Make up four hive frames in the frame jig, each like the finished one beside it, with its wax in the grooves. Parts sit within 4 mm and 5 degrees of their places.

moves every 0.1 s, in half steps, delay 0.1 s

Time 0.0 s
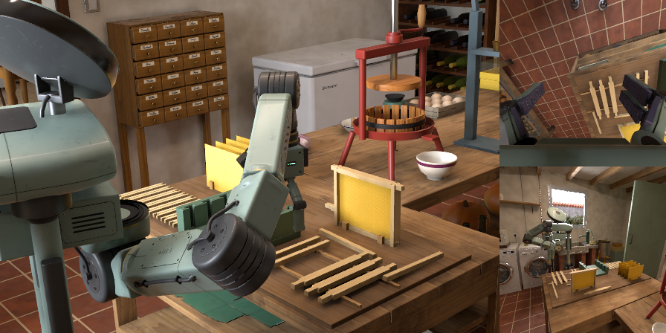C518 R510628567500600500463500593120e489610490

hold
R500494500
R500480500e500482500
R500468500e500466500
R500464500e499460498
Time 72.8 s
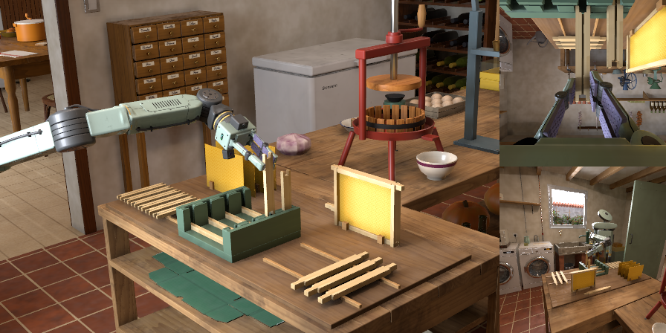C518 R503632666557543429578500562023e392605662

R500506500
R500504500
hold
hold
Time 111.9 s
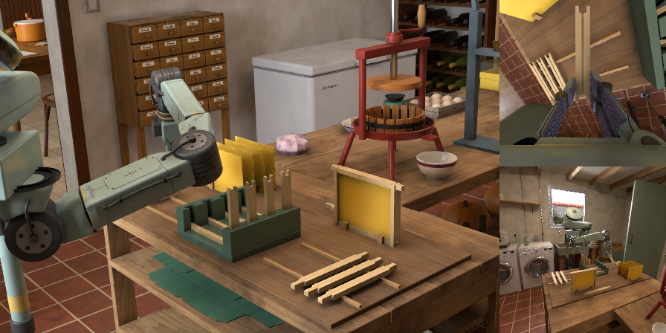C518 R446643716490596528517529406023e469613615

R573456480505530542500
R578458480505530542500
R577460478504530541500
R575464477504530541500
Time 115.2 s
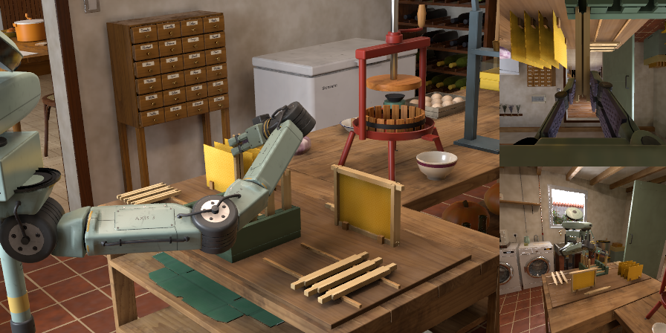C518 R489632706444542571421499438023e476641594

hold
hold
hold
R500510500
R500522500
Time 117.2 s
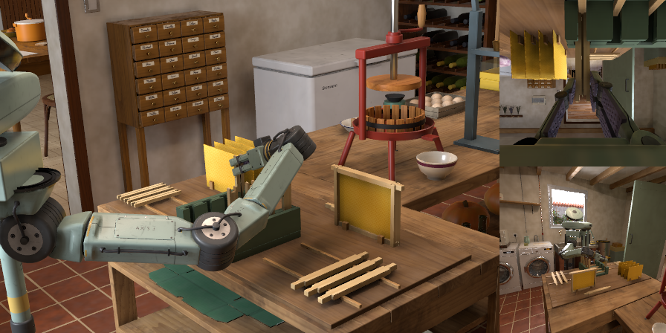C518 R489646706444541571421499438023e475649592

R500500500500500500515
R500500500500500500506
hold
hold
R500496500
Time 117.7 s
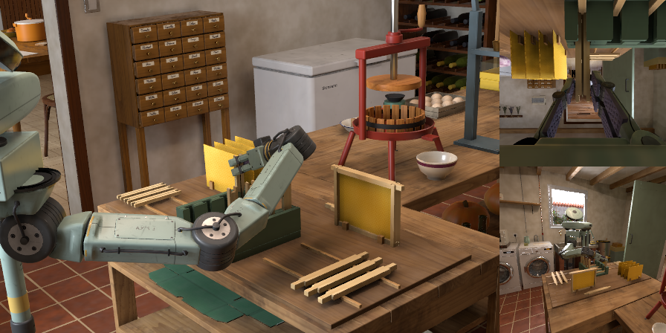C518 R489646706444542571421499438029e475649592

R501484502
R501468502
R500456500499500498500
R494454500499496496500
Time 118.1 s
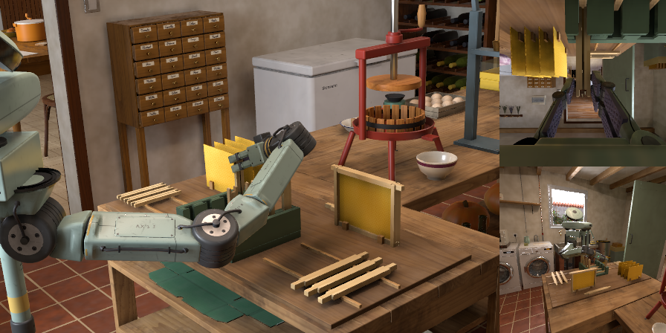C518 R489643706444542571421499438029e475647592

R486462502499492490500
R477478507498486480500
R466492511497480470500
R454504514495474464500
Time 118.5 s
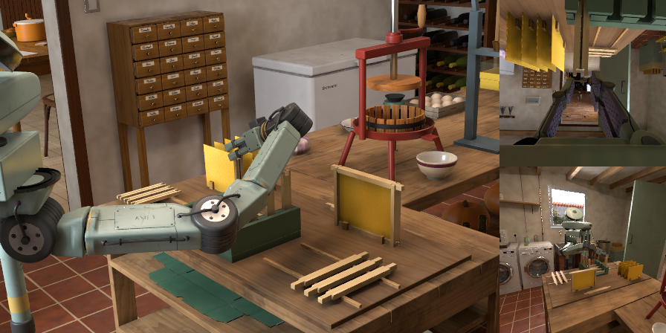C518 R485634707443549566427507432029e476638596

R448514516494472460500
R443518518495470458500
R438522521495470458500
R431524527495468458500
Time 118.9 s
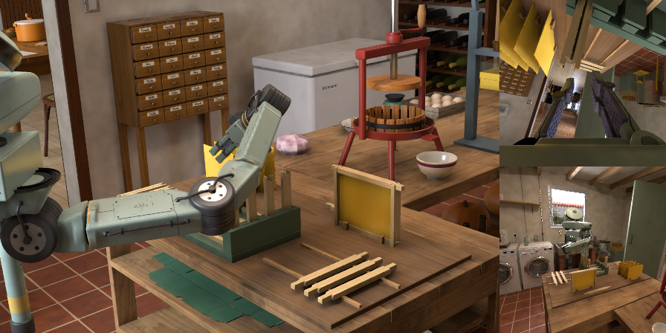C518 R474638711448568552448523418029e475630602

R425524534495468458500
R419522537495468458503
R419522535495470458503e482470550
R421522535497470455496
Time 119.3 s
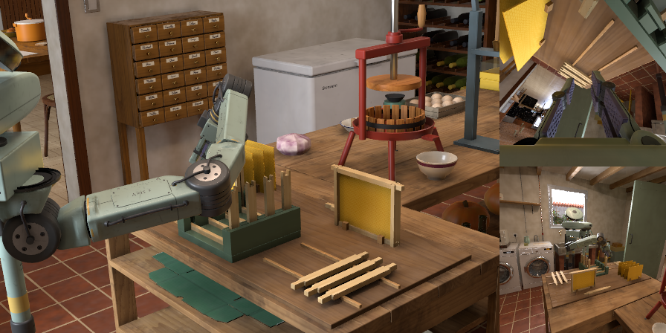C518 R458643718462584539477532408032e472623612

R421520537497470455500
R423518536495470458500
R424518532495468458500
R429518528497470457505
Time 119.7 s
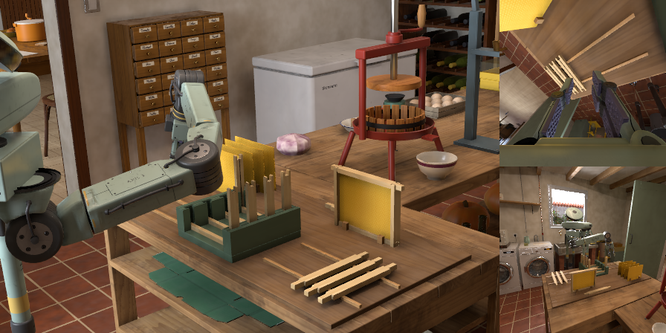C518 R443647725481593530506532405032e467617622

R434520529497470457500
R434522529495470458500
R437526528495470458500
R441528525496470459500
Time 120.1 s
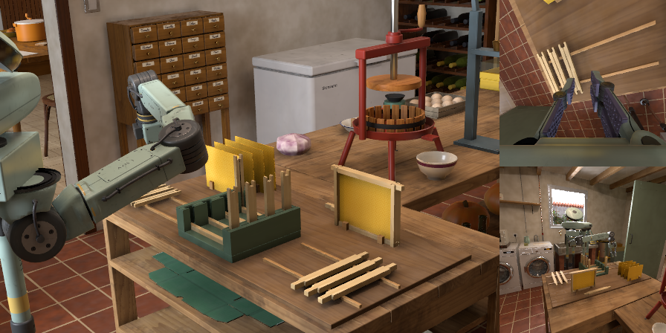C518 R426652733509596525540520410027e455607637

R444534523496472461500
R452542521498476467500
R467546514499484475500
R481546508500490485500
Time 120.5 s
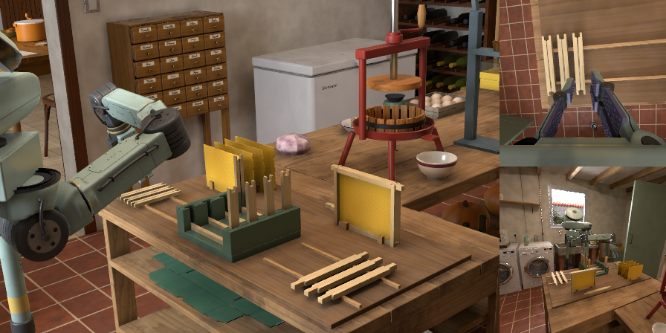C518 R416659737528593526558505419027e448605645

R492538502500496494500
R498528501
R500514500
hold
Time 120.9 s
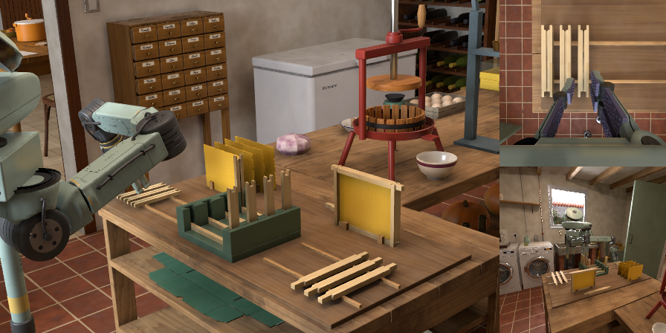C518 R413667738533590527562500421027e445608648

hold
hold
R500512500
R502524501
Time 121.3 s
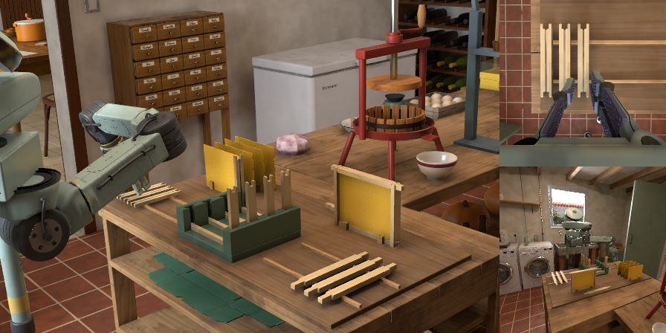C518 R413668738533591527562501421027e446608648

R502538501500498500500
R500542500
R500536500
R500522500
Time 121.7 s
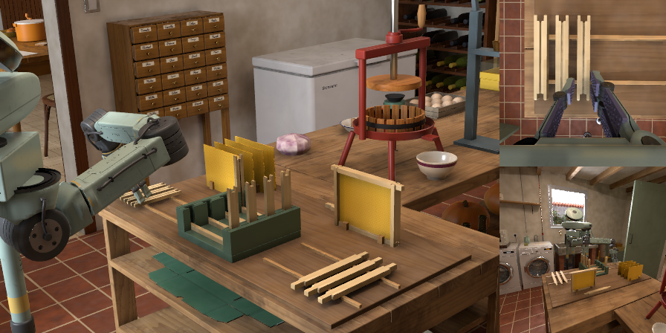C518 R414675738533591527562500422027e446611649

R500512500
hold
R500502500
R500500500498500501473
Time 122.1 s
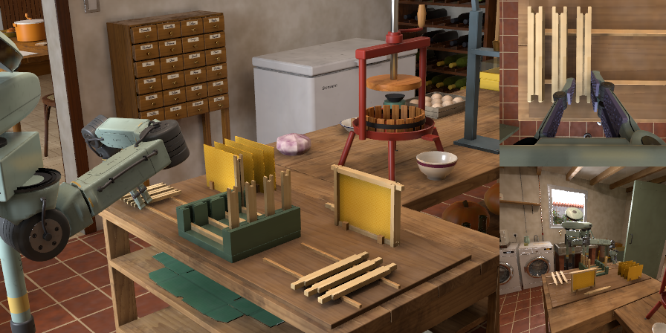C518 R414678738533591527562501422027e447613649

hold
hold
hold
hold
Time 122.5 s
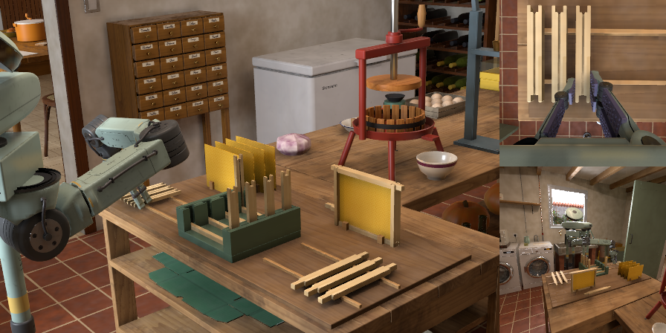C518 R414678738533591526562500422023e446613649

hold
hold
hold
R500486500
R501470498501502502500
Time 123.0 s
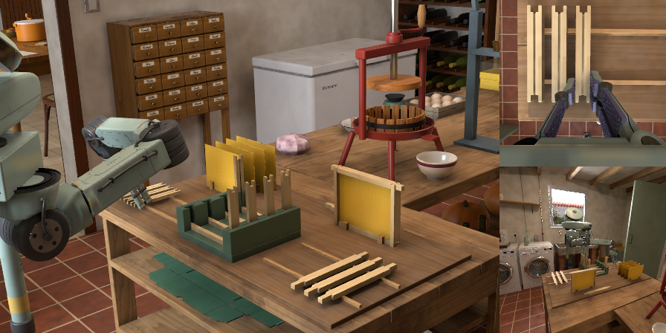C518 R414678738533591526562500422023e447613649

R510450491502506506500
R519436481502510514500
R538424467502518527500e543488449
R552418457503524537500
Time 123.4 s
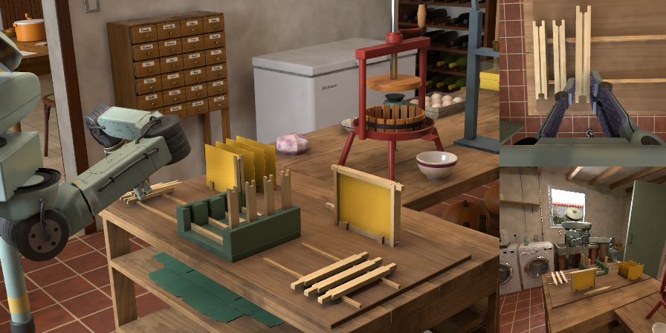C518 R416666735527593526558506419023e451609642

R562418450505530542500
R561426448503530543500
R559434448503532545500
R557446453503532545500
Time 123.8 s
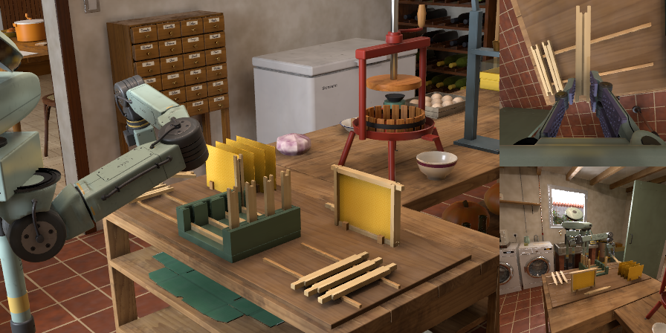C518 R429649725503596526535523409023e463609625

R559452455503532545500
R559454455503530545500
R558456457503530543500
R560458458503532545500
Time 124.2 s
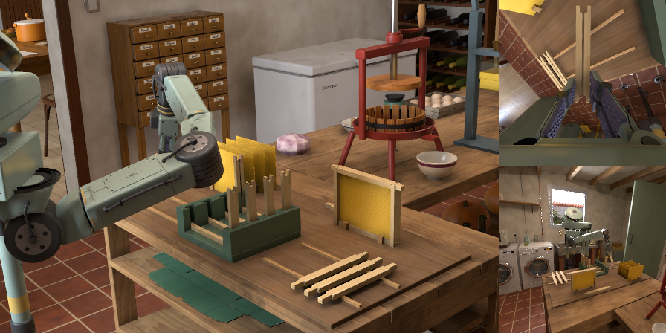C518 R441638715478592532503533406023e471614610

R560460458505532544500
R564462457505532544500e520542444
R565464459503530543500
R564468464503530543500
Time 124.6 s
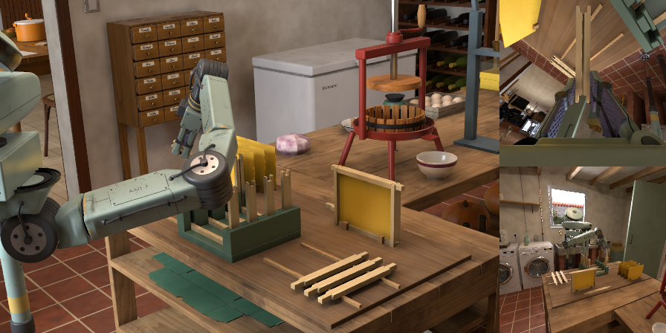C518 R455630705458580542470532410023e475622598

R562470470505530544500
R559474480505530542500
R554482485505530542500
R549488489504530541500
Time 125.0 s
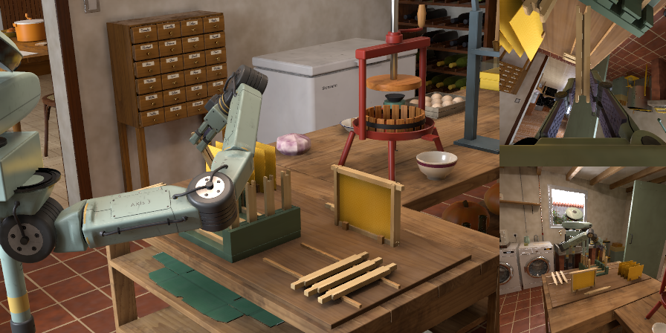C518 R466624700447565554445522419023e476628591

R542496493505526536500
R537504497504522532500
R529518499502518527500
R521526500501514518500
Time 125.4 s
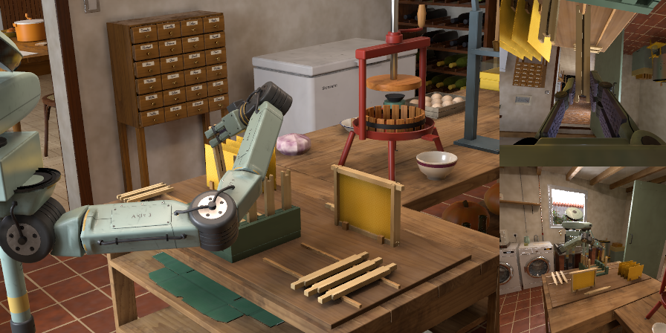C518 R477623698443546568425504434023e476638584

R511530501503508510500
R502528501
R501518502500500500500
R500508500
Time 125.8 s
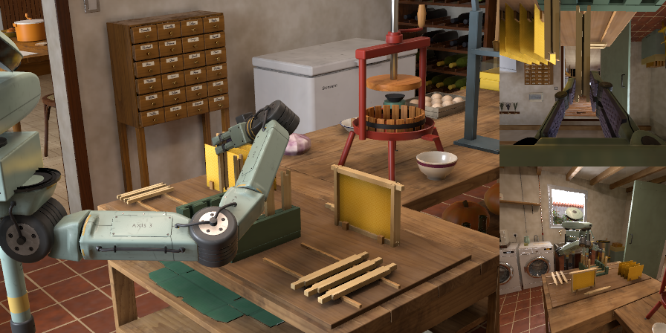C518 R479629698444541571422500438023e476643582

R500502500
hold
hold
R499502498
R499504498500502500500
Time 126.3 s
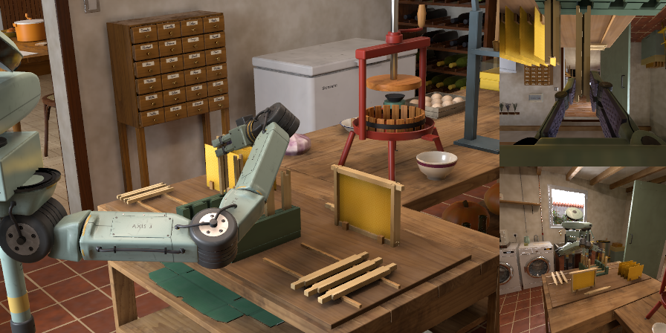C518 R479630698444542571422500438023e476643582

R501508498
R499510498
R499510498e498516499
R500508500
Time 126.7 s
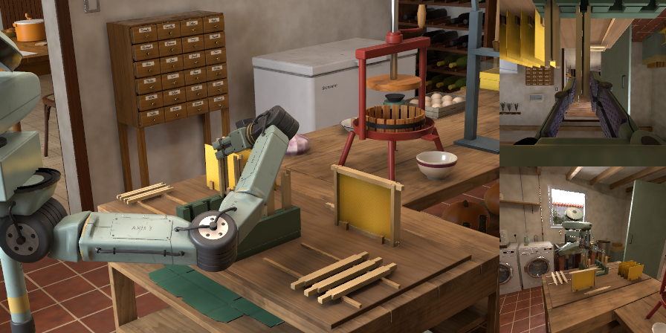C518 R479632698444542572421500439023e476644581

R500508500498500501500
R500508500
hold
hold
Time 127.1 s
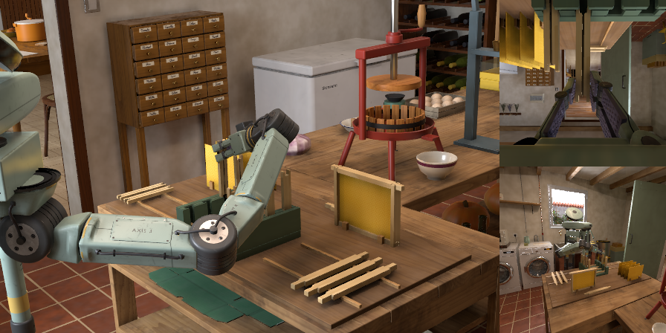C518 R479633698444542572421500439023e475646581

hold
R500510500
R498520501
R498534501
R500542500
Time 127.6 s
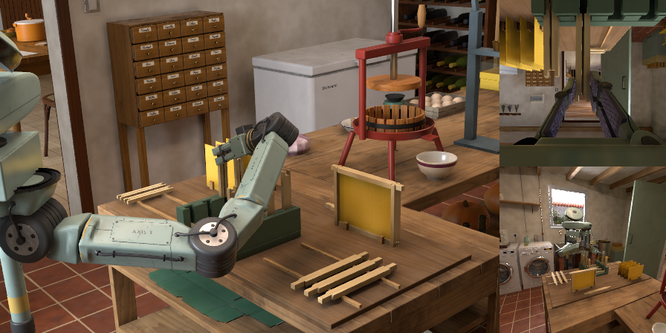C518 R478637698444542572421500439023e475649580

R502542499
R502536499
R500528500
R500520500
